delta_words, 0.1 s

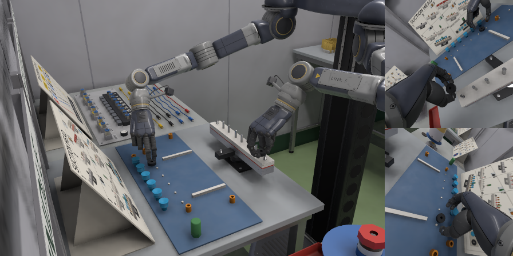R -158 572 986, 1 100 0, 19 0 -98, 54, tips 15 12 124, 24 81 126, 6 81 126, -10 40 66, -21 39 59. L 180 509 862, -1 100 0, 90 1 43, 21, tips 14 -27 124, 24 -63 126, 6 -63 125, -10 -41 57, -21 -41 51. Base. Camera 625, -2 45 90, 100 3 0

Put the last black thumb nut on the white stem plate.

R right 0 close 1t500500500i500500500m500500500r500500500l500500500 L right 14 down 4 away 18 tipaway 0 close 15t502485496i498509498m500505498r500500500l501501501
